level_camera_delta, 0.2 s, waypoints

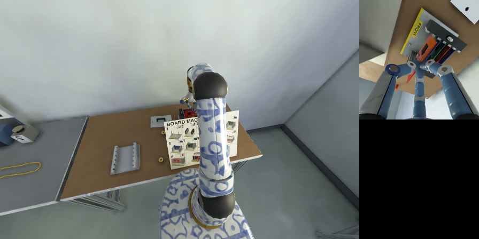R 90 573 596, 6 100 -1, -16 2 99, 0, tips 0 -7 146, 5 5 146, -6 5 146. Base. Camera 1595, 0 75 66, 100 0 0

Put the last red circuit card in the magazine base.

R498503499500500500509t500516490i482487486m518488487 B500500500
